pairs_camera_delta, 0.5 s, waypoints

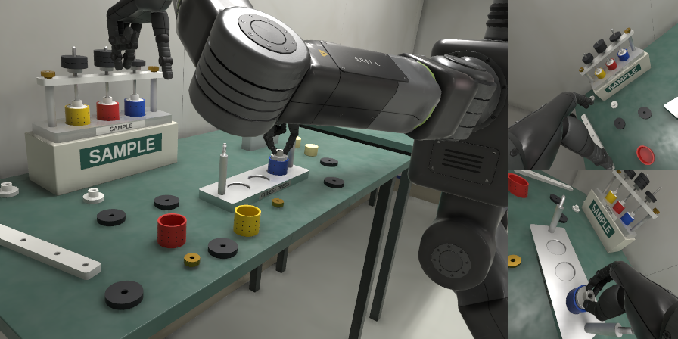R 68 -55 1131, -10 93 36, -100 -10 -2, 13, tips 16 30 125, 24 59 126, 6 57 126, -10 42 56, -22 41 51. L -188 -175 715, -9 93 35, 78 28 -55, 96, tips 15 12 123, 23 -106 124, 6 -106 125, -10 -40 66, -22 -39 60. Base. Camera 1272, 9 -93 -35

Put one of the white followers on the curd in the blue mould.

R: position x=-1 y=+9 z=+4 grip=-13 thumb thumb_x=+1 thumb_y=+13 thumb_z=-3 index index_x=-1 index_y=-6 index_z=-2 middle middle_x=-1 middle_y=-6 middle_z=-3 ring ring_x=+0 ring_y=+0 ring_z=+0 little little_x=+0 little_y=+0 little_z=+0 | L: position x=+0 y=+0 z=+0 rotation rx=+0.0 ry=+0.0 rz=+0.1 thumb thumb_x=+0 thumb_y=+0 thumb_z=+0 index index_x=+0 index_y=+0 index_z=+0 middle middle_x=+0 middle_y=+0 middle_z=+0 ring ring_x=+0 ring_y=+0 ring_z=+0 little little_x=+0 little_y=+1 little_z=+0 | base forward=+0 left=+0 turn_left=+0.0
